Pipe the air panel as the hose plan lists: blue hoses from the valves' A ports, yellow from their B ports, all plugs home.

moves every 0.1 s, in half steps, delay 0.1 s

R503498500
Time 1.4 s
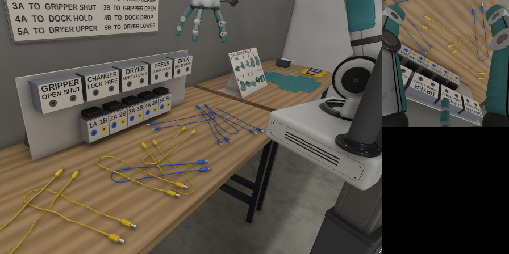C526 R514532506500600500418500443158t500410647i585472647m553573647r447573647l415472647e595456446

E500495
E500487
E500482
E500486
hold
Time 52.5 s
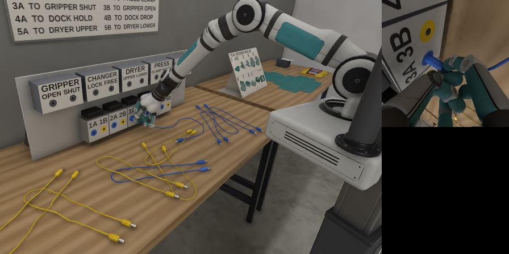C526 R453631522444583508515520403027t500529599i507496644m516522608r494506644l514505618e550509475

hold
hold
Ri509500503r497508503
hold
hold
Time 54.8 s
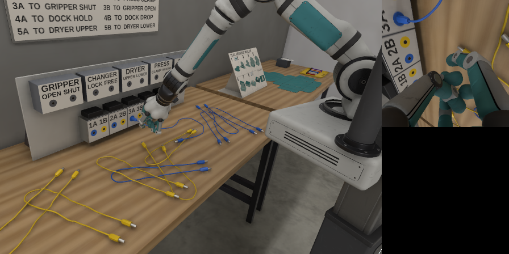C526 R467622491461585535489534407032t500529599i515495647m516522608r490513647l514505619e551487451

R511516444509518484500
R509528452509520484500
R508538470505514488500
R505542485502508494500
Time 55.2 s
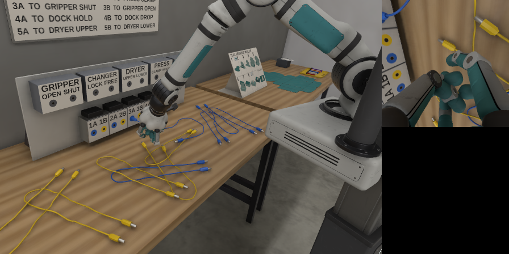C526 R469630482475587543482540410032t500528599i515495647m516522608r490513647l514505618e545492443

R504526495503504497500
hold
R503496500500500500500
hold
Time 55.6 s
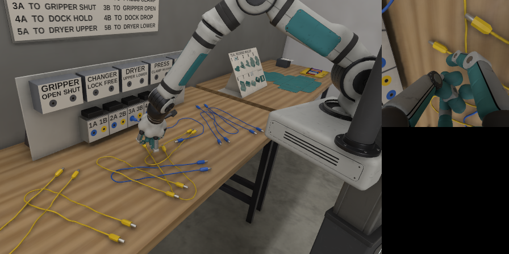C526 R469632482476586544482541411032t500529598i515495647m516522608r490513647l514505619e543495443

hold
R498504511
R493512523
R490520531499498502500
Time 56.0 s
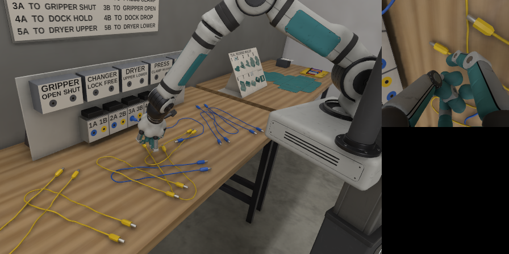C526 R468634486476587544482541410032t500529599i515495647m516522608r490513647l514505618e543497444

R490522531
R491520526500498500500
R494518519
R498518511
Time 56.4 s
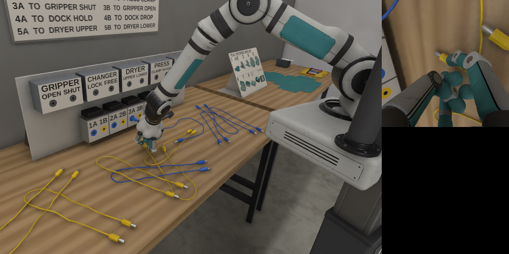C526 R466639491476587543483540410032t500529598i515495647m516522608r490513647l514505619e541503448

R499516507
R502516504
R502514501
R502506501
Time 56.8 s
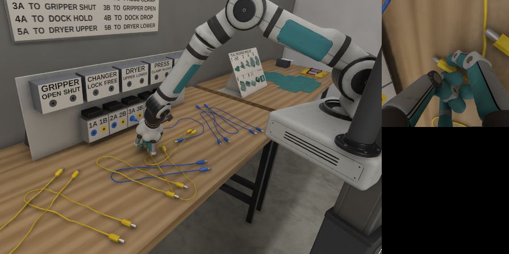C526 R465643492476587544483540410032t500529599i515495647m516522608r491513646l514505619e539506449

R503502500
Ri502501500r500501501
Ri503501500r500502501
Ri491505498r507492498
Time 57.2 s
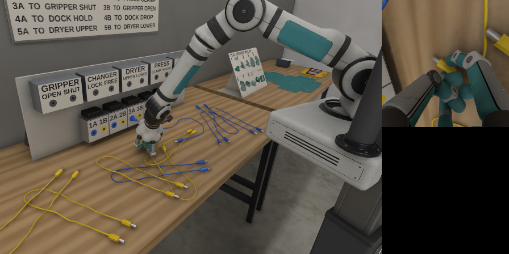C526 R465643492476587544483540410032t500529599i515495646m516522608r491512646l514505619e539506449

Ri483507491r511486491
Ri484506491r510487491
Ri487507491r511490490
Rr511491491
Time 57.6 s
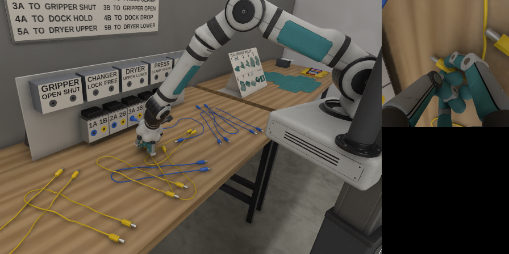C526 R465643492476587543483540410029t500529599i511494646m515522608r491509646l514505619e539506449

Ri489508492
hold
Ri489507492
hold
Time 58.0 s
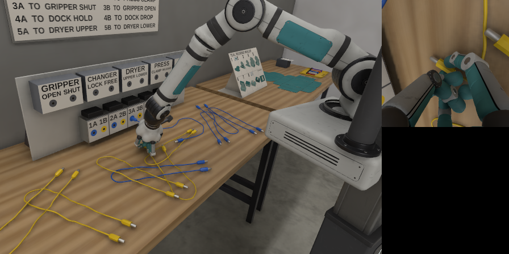C526 R465643492476587543483540410029t500528599i511495646m515522608r491509646l514505618e539506449

hold
Ri482508487r513485487
hold
hold
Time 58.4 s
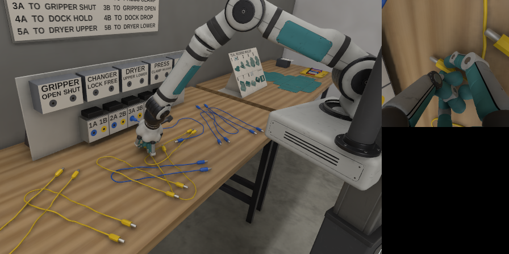C526 R465643492476587543483540410029t500529598i511494645m515522608r491508645l514505619e539506449

hold
Rr514487488
hold
hold
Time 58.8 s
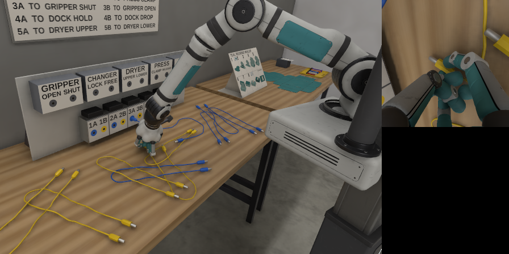C526 R465643492476587543483540410029t500529599i510494645m515521607r491508645l514505618e539506449

hold
hold
hold
R503496500
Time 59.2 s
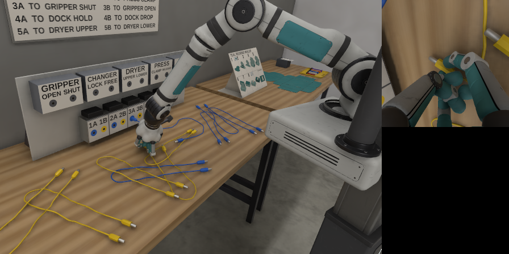C526 R465643492476587543483540410029t500529598i510494645m515521607r491508645l514505619e539506449

R503494500
R502492501
R502488501
R503466500
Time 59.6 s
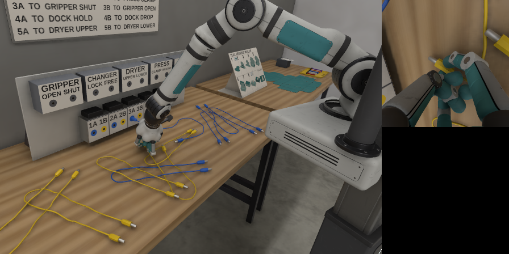C526 R465642492476587544483540410029t500529599i510493645m516522608r490507645l514505619e540506449

R503442500
R507426511503492500500
R512426523505486497500
R511454518504490498500
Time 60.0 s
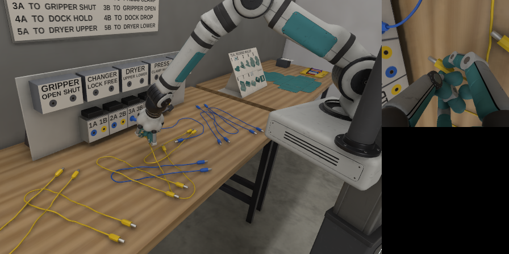C526 R466628494474586544488542410029t500529598i510493645m516522608r490507645l514505619e545495449

R505484504
R501498498
hold
hold
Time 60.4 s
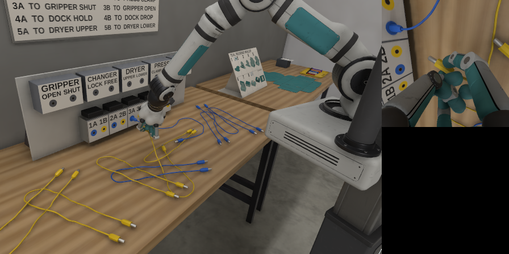C526 R466626495473586544490543410029t500529599i510493645m516522608r490507645l514505619e546494449

hold
hold
hold
hold
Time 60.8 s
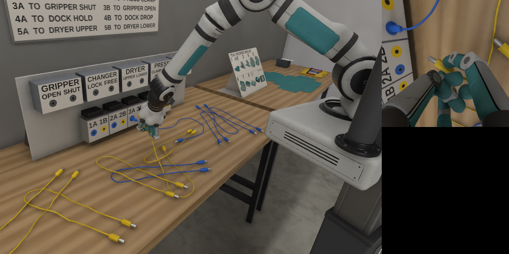C526 R466626495473586544490543410029t500529599i510493645m516522608r490507645l514505619e546494449

R514488530504492495500
R526478562508484491500
R536482584508482488500
R538492593509482487500
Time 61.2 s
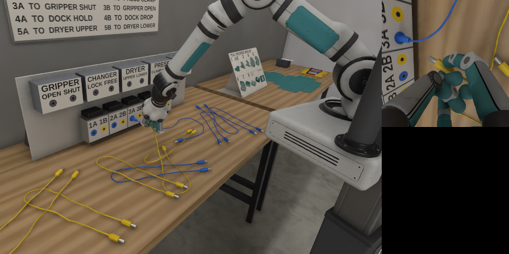C526 R471623507474585545501547412030t500529599i510493645m516522608r490507645l514505619e549492455

R540498598510480485500
R540500598512480486500
R539498599510482488500
R535500598510484488500
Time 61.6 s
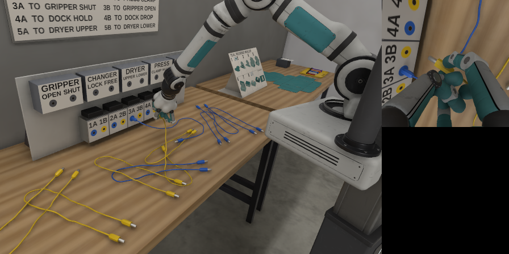C526 R480624532477584548521553418030t500529599i510493645m516522608r490507645l514505618e553494465

R519512595511486491500
R498522585511486493500
R482524561
R474520536
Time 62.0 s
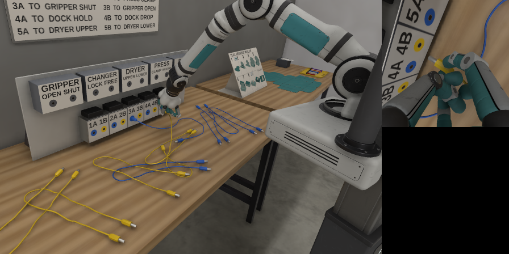C526 R479628547477583551530556423030t500529598i510493645m516522608r490507645l514505619e553503474

R484510515502500501500
R497502503
hold
hold
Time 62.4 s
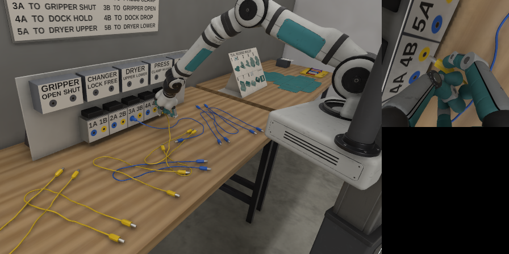C526 R477630549477582551530557423029t500528599i510493645m516522608r490507645l514505618e552506475

hold
hold
hold
hold
R499498504497498497500
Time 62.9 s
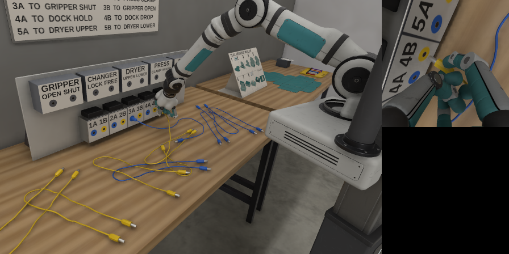C526 R477630549476582552529557423030t500529598i510493645m516522608r490507645l514505619e552506475

R493498508495494493500
R493498508495494493500
R495498506495496496500
R493496505
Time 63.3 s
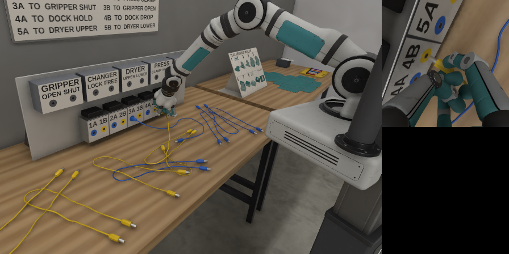C526 R475630551478585548534553422030t500529599i510493645m516522608r490507645l514505618e551509476

R493498505
R497498503
hold
hold
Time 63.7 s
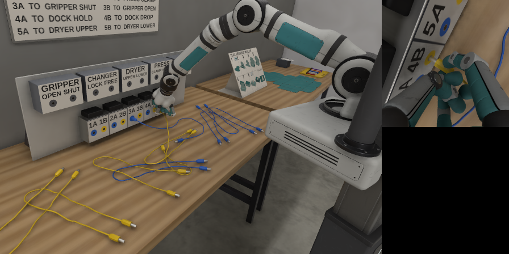C526 R474630552478585547535552422030t500529598i510493645m516522608r490507645l514505619e551510477

hold
hold
hold
Ri483509487r514487488
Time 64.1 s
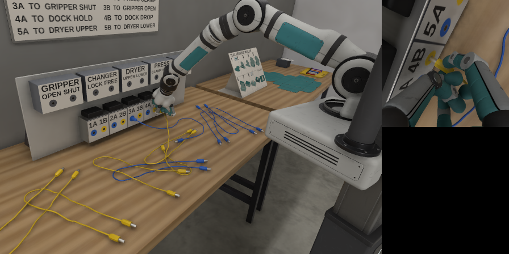C526 R474630552478585547535552422030t500529599i510493645m516522608r490507645l514505619e551510477

Ri482509487r515486487
hold
Ri483509487
hold
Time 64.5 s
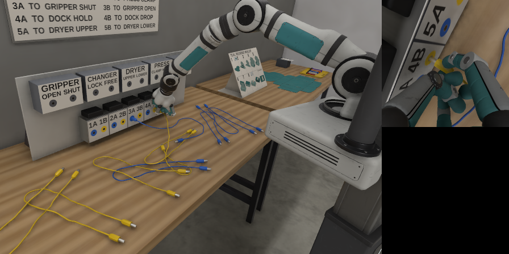C526 R474630552478585547535552422030t500529598i509493644m516522608r490507645l514505619e551510477

hold
hold
hold
hold
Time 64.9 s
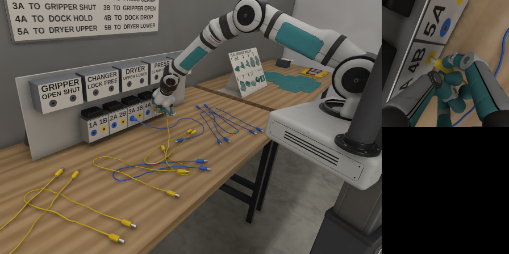C526 R474630552478585547535552422030t500529599i509493644m516522608r490507645l514505619e551510477

R500496500500504500500
R497496503500508500500
R491494508500508500500
R485494511500508500500
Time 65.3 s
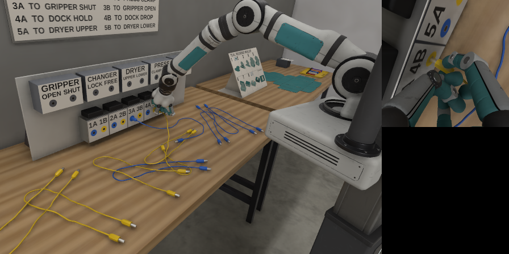C526 R473630552481586548531552420030t500529598i510494645m516522608r492509645l514505619e550512476

R485496511
R491496508502502501500
R495496506
hold
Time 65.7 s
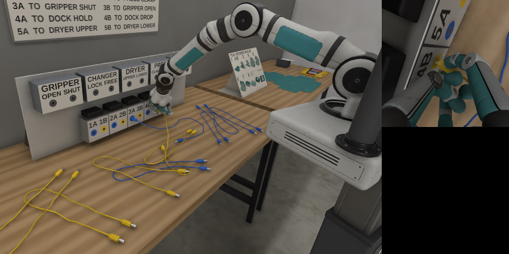C526 R471630553482586549530552420030t500529599i512496645m516522608r493510645l514505619e549514476

R503498503
R507500498
R507500498
R504498501500500500500
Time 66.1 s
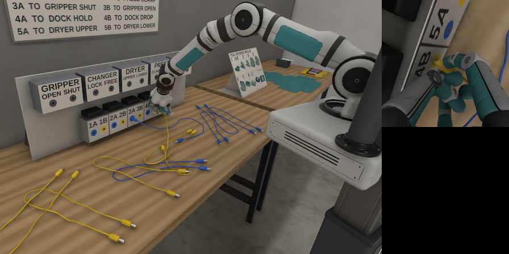C526 R472630553482585549530552420029t500528599i510493644m516522608r491508645l514505618e549513476

hold
hold
Ri499502497r502499496
Ri509497500r494508500
Ri509497500
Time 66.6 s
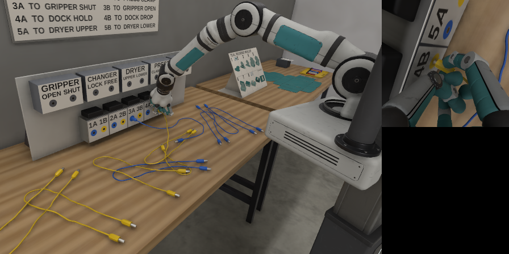C526 R472630553482586549530552420030t500529599i511493644m516522608r491509645l514505619e549513476

Ri509496499r494508499
Ri507498501r496506500
Ri503501502r500502501
Ri500503503r502500502
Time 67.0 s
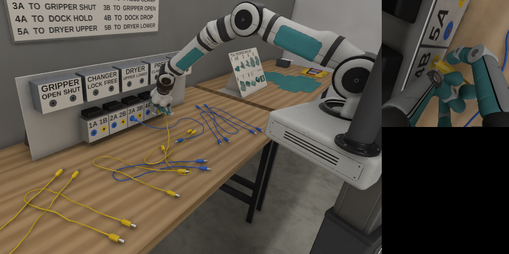C526 R472630553482585549530552420037t500528599i521490644m516522608r484518644l514505618e550513476

Rr503499502
Ri498502501
Rr502499501
hold
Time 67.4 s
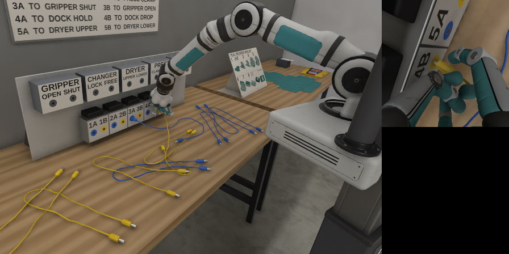C526 R472630553482585549530552420035t500529599i520493646m516522608r488517647l514505619e550513476

hold
R514498493503498503500i500501500
R523500485505496507500
R524500484506496508500
R522502487505496507500
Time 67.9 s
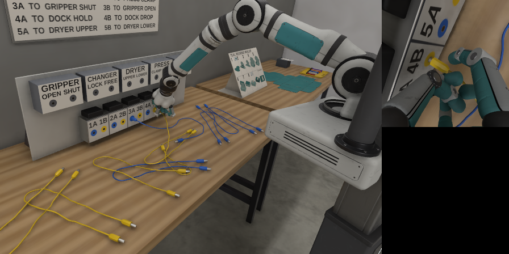C526 R475630551478583551530556422035t500528599i520494646m516522608r488517647l514505618e551509476

R513502490
hold
hold
hold
Ri488504498r508489497
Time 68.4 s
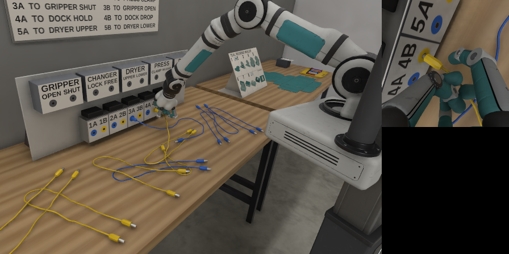C526 R477631550476582551530557423035t500529599i520494646m516522608r488517647l514505619e551507476

Ri487504496r508488495
Ri486504495r509488495
Ri485505493r509488493
hold
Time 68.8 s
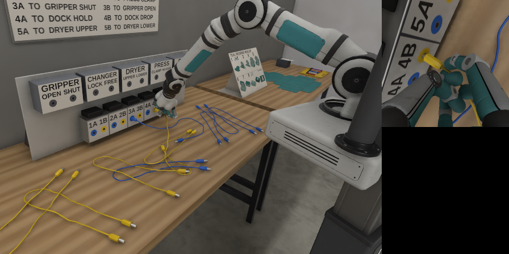C526 R477631550476582551530556423027t500528599i509497644m516522608r495507644l514505618e551507476

Ri489504494
hold
hold
hold
R496496505
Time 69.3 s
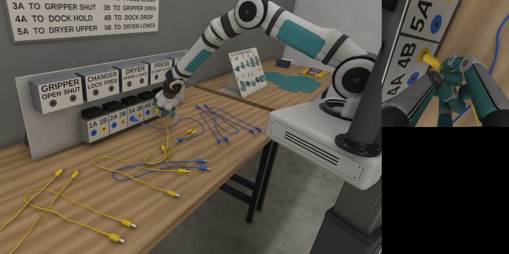C526 R477631550476582551530556423027t500529599i508497645m516522608r494506645l514505619e551507476

R489494509
R485492511
R481492513
R480494514r505489493
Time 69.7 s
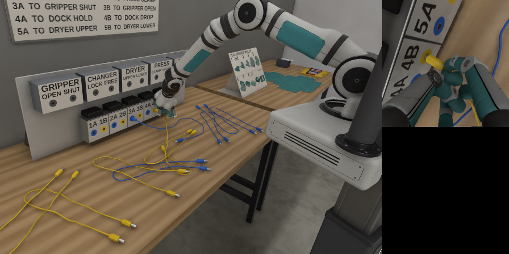C526 R475630551477583551530556423028t500528599i510500645m516522608r497509645l514505618e551509476

R478492513i481501488r506482489
R480490514i479499487r505479486
R483488514
hold
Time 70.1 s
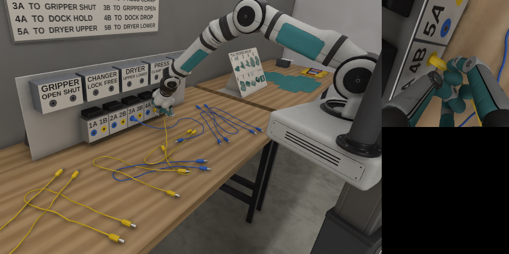C526 R473630552478583551530556422029t500529598i511501645m516522608r498511645l514505619e550511476

R490492512r505479487
R488494511
R489494509
R496494505
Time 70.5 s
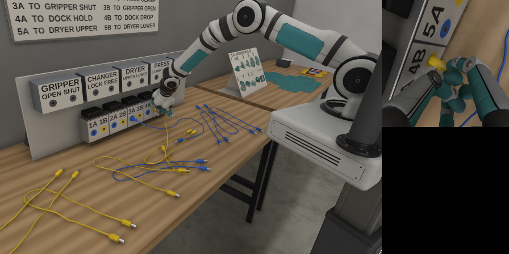C526 R473630552477583551530556422029t500529599i511501645m516522608r498511645l514505618e550511476

R504496498
R508496497
R508494497
R505494497
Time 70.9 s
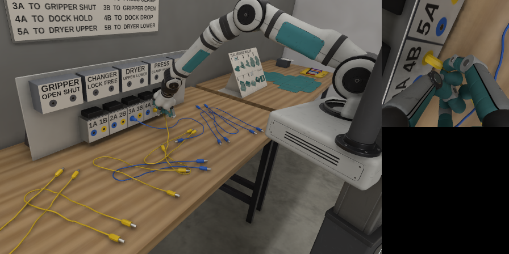C526 R475631551477583551530556423027t500529598i507496644m516522608r494506644l514505619e551509476

hold
hold
hold
Ri510500503r498509503
hold
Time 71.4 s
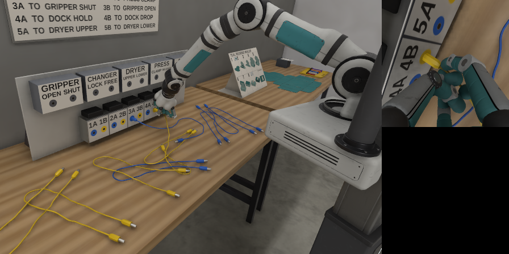C526 R476631550477583551530556423027t500529599i506495644m516522608r493504644l514505618e551508476

hold
hold
hold
hold
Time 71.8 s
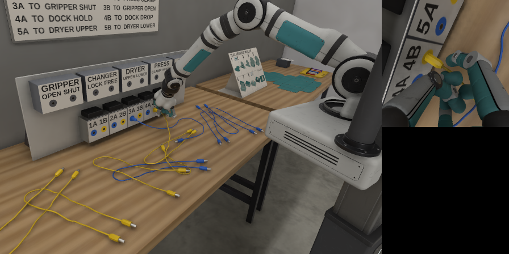C526 R475630551476582551530557423032t500529599i516495647m516522608r491513647l514505619e551508476

hold
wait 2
R519484487
R535470472500502500500
R547460451495514503500
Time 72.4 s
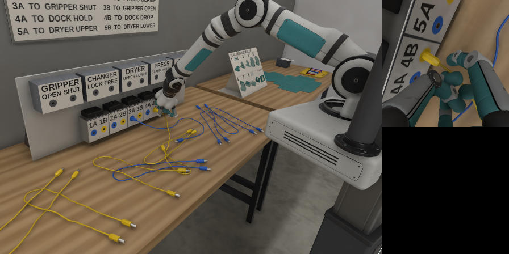C526 R479627548476582552529557423032t500528599i516495647m516522608r491513647l514505618e553503474

R556462432489530507500
R552472418487550510500
R543486410485564511500
R534496411484568513500
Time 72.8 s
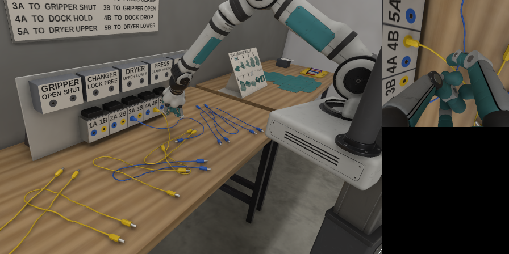C526 R489622531488586550497550413032t500529598i516495647m516522608r491513647l514505619e555491466

R532498414487570512500
R529498420490572512500
R527500423491572511500
R525500424492572509500
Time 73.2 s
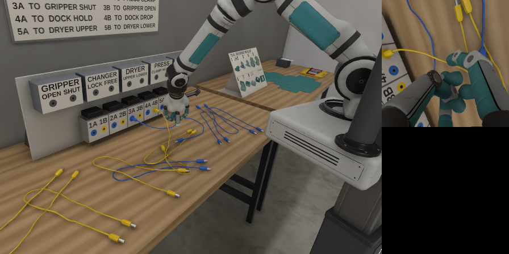C526 R496622513504589545448541425032t500529599i516495647m516522608r491513647l514505618e553488458

R526498427495572509500
R526498427496574507500
R526500427498574506500
R525500424499572504500
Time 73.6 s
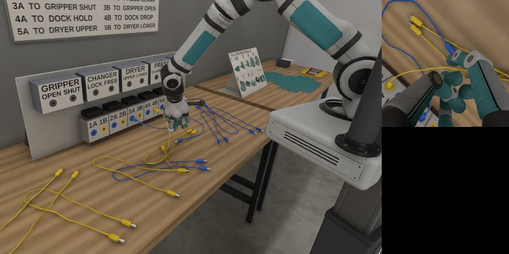C526 R502622497521591536414535464032t500529598i516495647m516522608r491513647l514505619e551487452

R527500423499572502500
R529500417501572498500
R530504413502572494500
R526520420503570490500
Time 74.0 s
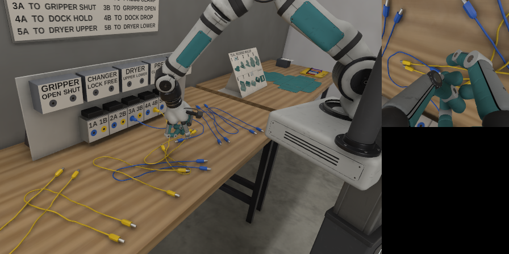C526 R508622479538590522407535514032t500529599i516495647m516522608r491513647l514505618e549488447

R522534432505564488500
R514544459502546491500
R507542482500524494500
R505526497
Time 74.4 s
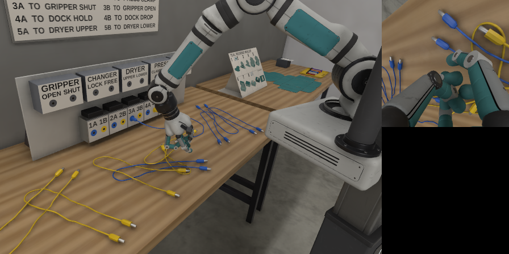C526 R511631469549586509421541545032t500529598i516495647m516522608r491513647l514505619e543497447

R503508500500502500500
hold
hold
R514504499
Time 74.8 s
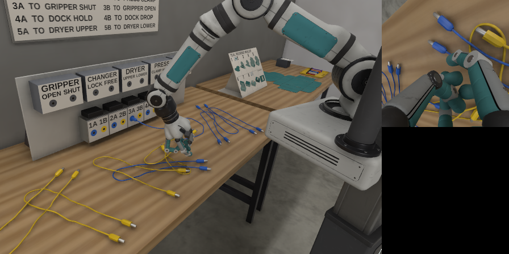C526 R511632469550586509421541546032t500529599i516495647m516522608r491513647l514505619e543498447

R527512502500502500500
R536518504
R537522503
R531522503499502502500
